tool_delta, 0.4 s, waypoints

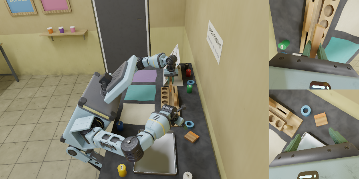R 212 942 901, 38 87 32, 63 1 -77, 96. L 222 918 1354, -2 100 -2, -100 -1 9, 22. Base. Camera 1112, -5 58 81, 100 9 0

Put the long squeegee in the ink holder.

R509502524478497543501 L442470522502499503478
